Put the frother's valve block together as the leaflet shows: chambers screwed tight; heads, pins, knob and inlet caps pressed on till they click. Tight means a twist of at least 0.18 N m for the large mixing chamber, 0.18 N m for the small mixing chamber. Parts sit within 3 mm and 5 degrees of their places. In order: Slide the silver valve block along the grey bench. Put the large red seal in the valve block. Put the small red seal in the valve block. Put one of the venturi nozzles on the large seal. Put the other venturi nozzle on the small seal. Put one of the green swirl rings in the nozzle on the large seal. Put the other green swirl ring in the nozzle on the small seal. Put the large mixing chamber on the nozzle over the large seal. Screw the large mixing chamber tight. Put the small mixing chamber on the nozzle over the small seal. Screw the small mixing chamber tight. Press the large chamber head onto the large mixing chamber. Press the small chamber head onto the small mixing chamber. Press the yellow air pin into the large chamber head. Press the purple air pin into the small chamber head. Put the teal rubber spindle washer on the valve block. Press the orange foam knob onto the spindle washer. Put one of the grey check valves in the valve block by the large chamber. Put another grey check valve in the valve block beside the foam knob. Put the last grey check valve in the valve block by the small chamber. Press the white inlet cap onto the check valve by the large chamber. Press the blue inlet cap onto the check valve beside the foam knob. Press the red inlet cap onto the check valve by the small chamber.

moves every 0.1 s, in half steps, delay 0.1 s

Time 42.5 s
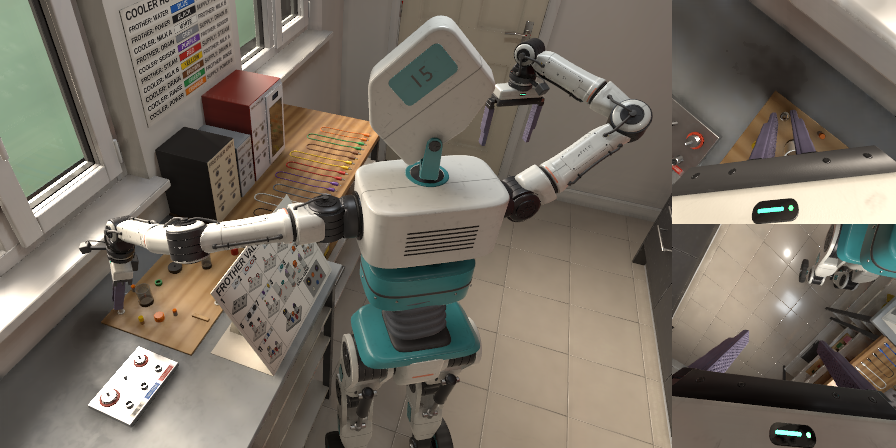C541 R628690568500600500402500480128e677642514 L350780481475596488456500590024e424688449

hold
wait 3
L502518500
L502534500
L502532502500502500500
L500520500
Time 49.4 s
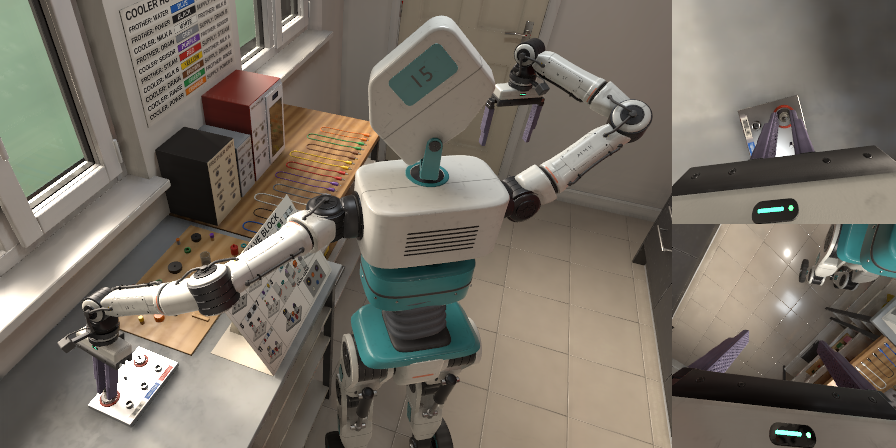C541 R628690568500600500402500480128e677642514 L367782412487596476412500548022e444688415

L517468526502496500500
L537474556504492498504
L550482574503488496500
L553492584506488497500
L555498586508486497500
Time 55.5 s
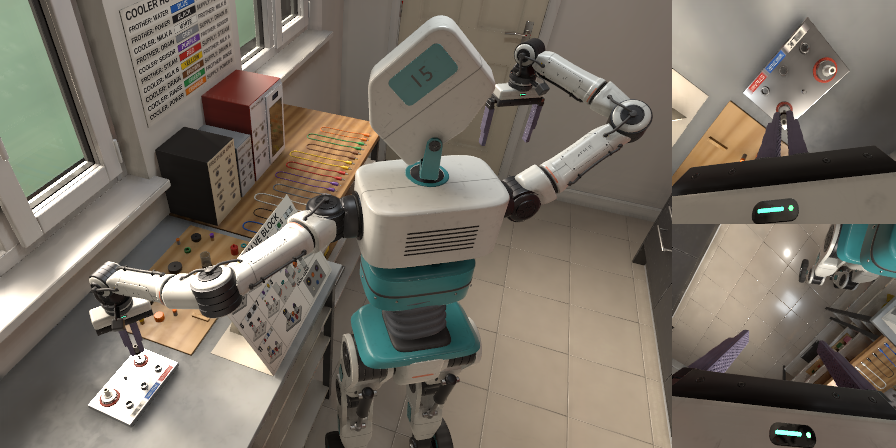C541 R628690568500600500402500480128e677642514 L379776439500600500414500449011e446687413

hold
hold
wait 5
L500502500
L500506500
L500508500
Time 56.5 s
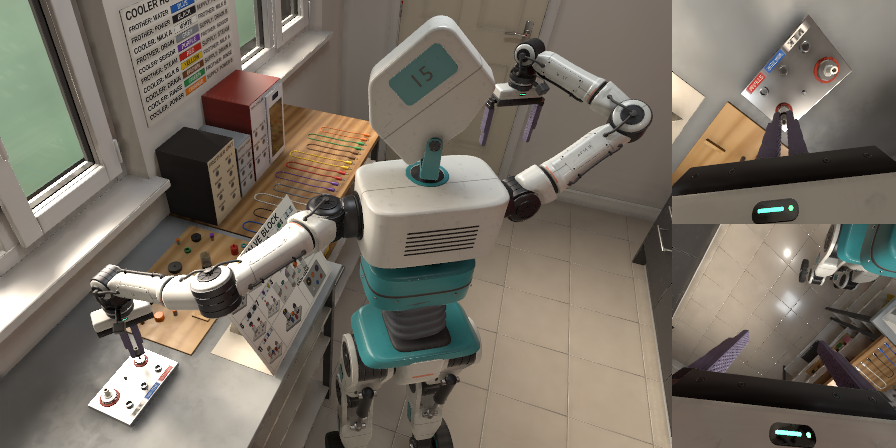C541 R628690568500600500402500480128e677642514 L379778439500600500414500449011e446688414

L500510500
L500510500
L500510500
L500512500
L500512500
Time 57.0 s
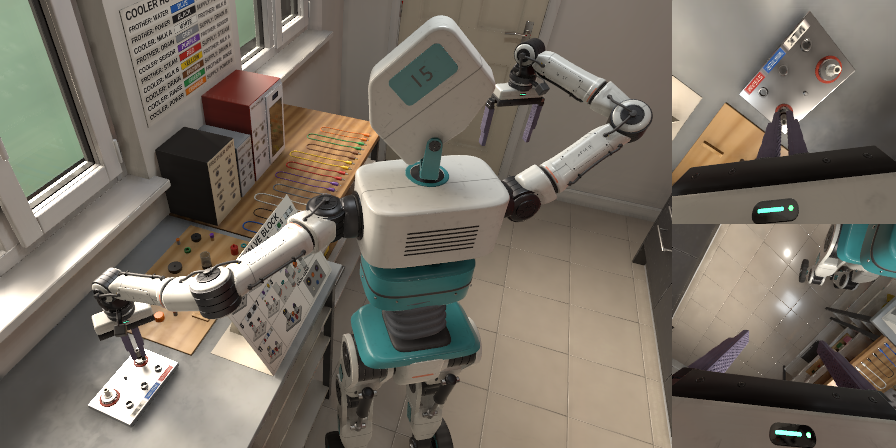C541 R628690568500600500402500480128e677642514 L379780439500600500414500449011e445689414

L500510500
L500506500
hold
L500502500
hold
L500502500500500500514
L500502500500500500511
hold
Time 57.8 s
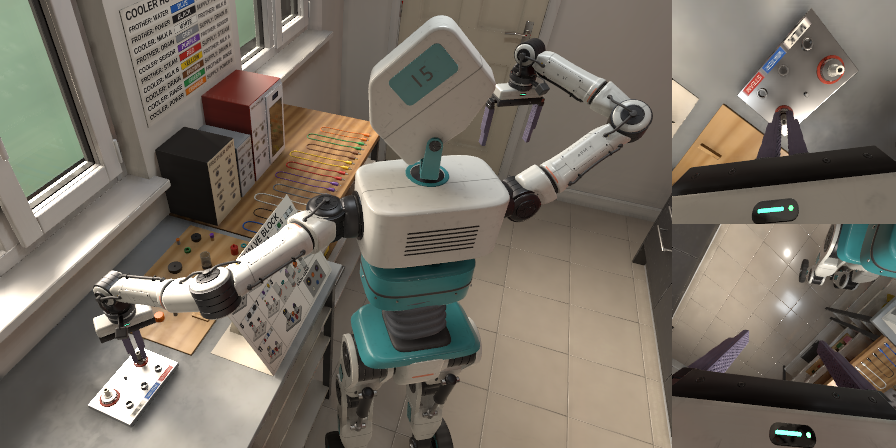C541 R628690568500600500402500480128e677642514 L379782439500600500414500449011e445690414

hold
hold
hold
hold
L498488500500498500500
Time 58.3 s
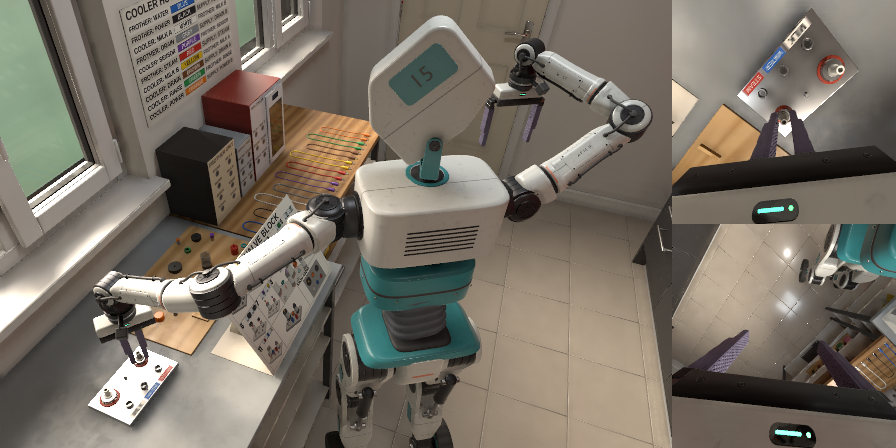C541 R628690568500600500402500480128e677642514 L379783439500600500414500449022e445690414

L498470502500496500503
L499450520500490500500
L495436543500482500505
L493444569500478500500
L491464590500476498503
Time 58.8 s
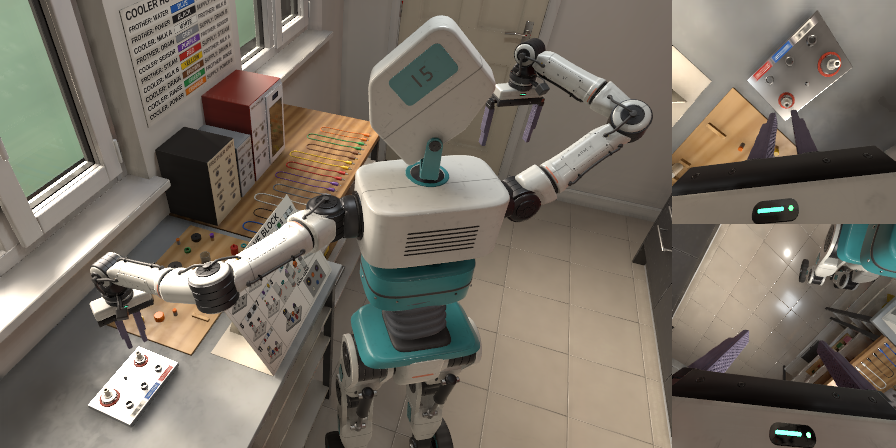C541 R628690568500600500402500480128e677642514 L377771445499600500420500440027e445686415

L489480600500474498500
L489488600500472500500
L489492600500472500500e460508553
L489492602500472500504e463512557
L487494602500470500500
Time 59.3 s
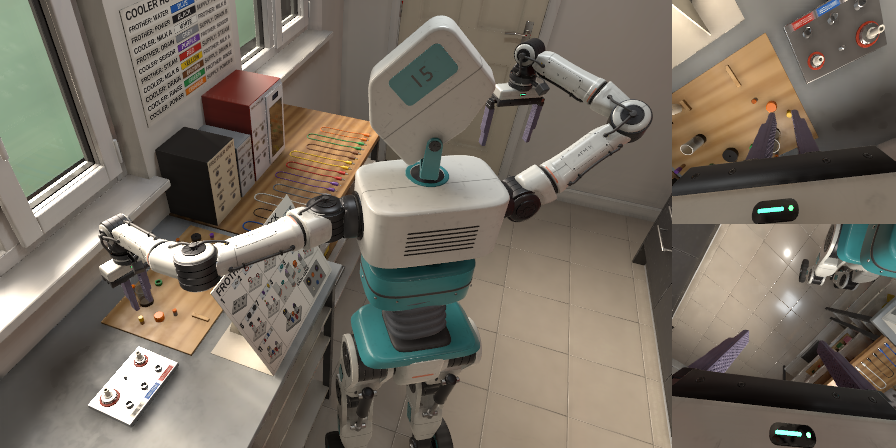C541 R628690568500600500402500480128e677642514 L375766473500600500438500422034e434684427

L487496601500470500500
L489506600502472500500
L488518598502474502500
L491538586500474502500
L493558571500474500500
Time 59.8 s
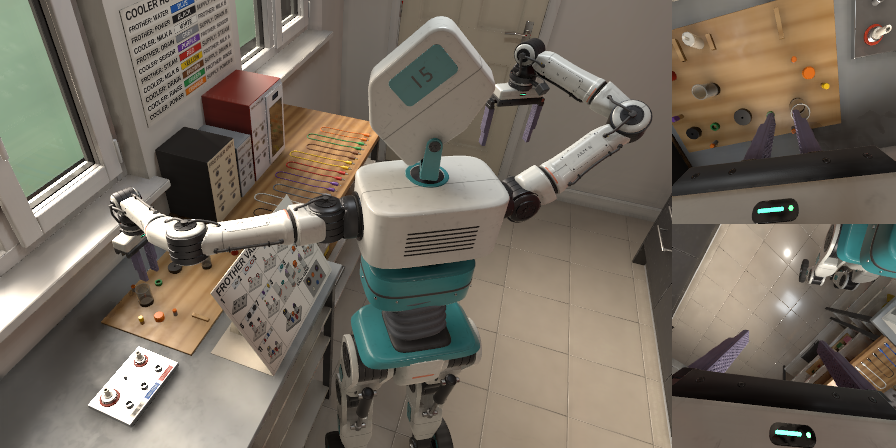C541 R628690568500600500402500480128e677642514 L371768501500600500462500408033e425686447

L494566545500476500500
L497564521500480502500
L499548506502486502500
L500532500
L500516500
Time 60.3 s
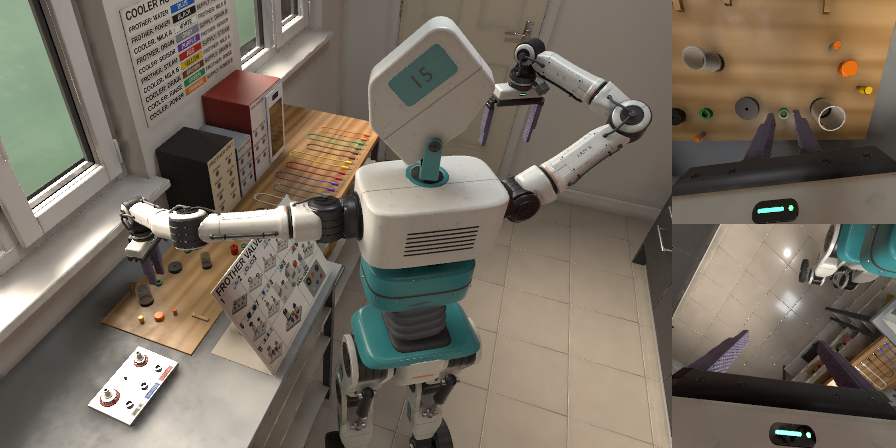C541 R628690568500600500402500480128e677642514 L370784510501600500480500402033e422690462

L500506500
hold
hold
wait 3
L500512502
L501522504
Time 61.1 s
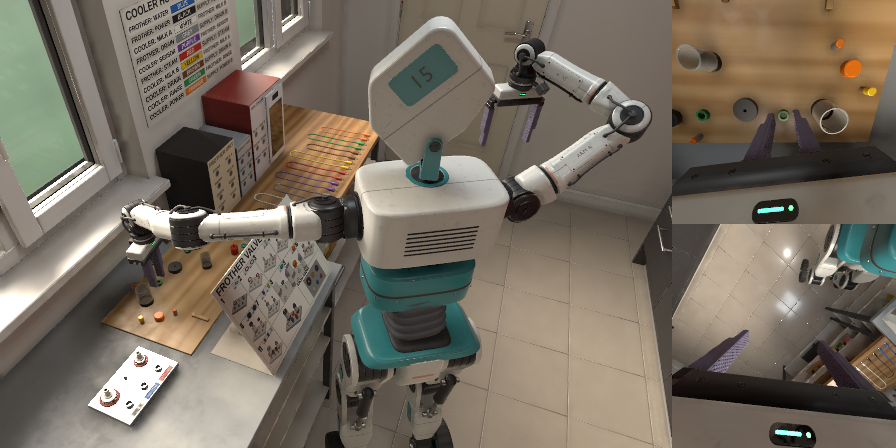C541 R628690568500600500402500480128e677642514 L370785510500600500479500402033e421690462

L498518502
L498508500
hold
hold
L500500500500500500484
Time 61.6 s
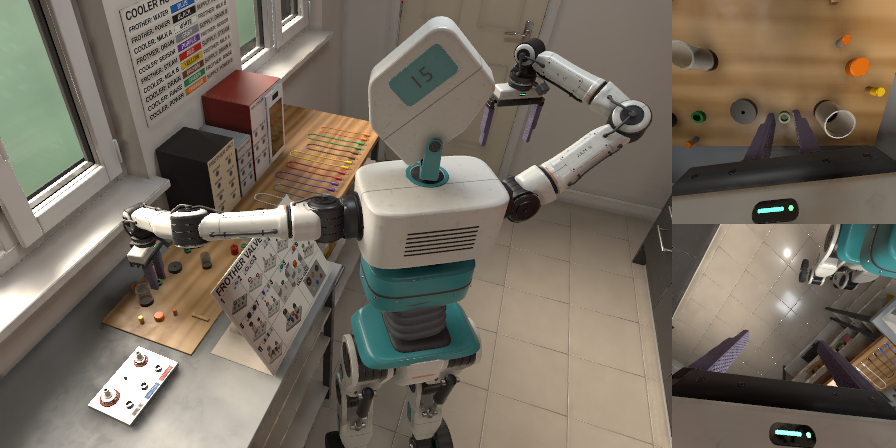C541 R628690568500600500402500480128e677642514 L370789510500600500479500402033e421691464

hold
hold
hold
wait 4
L500482500500500500490
L500460498
